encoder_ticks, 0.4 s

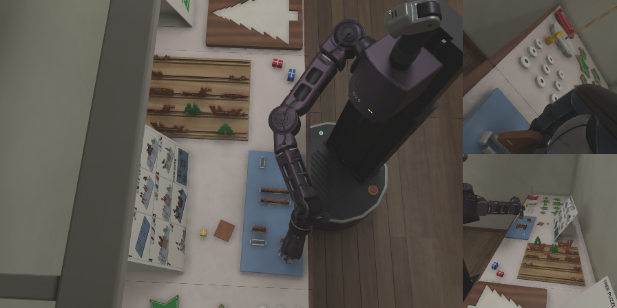R joints 71 -7 -89 64 39 -56 34, 557 198 66, 20 -13 -97, 69 72 5, 5, tips 13 30 105, 20 47 105, 6 48 105, -8 34 51, -18 33 46. Torso joints 659. Base. Camera 843 269 1485, -23 -29 -93, -80 60 0
2856,1967,1030,2779,2490,1411,2430,5,13,30,105,20,47,105,6,48,105,-8,34,51,-18,33,46,659,0,0,2048

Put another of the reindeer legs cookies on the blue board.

2850,1967,1029,2773,2483,1421,2431,0,14,34,104,20,45,105,6,47,105,-8,34,52,-18,33,47,659,0,0,2048
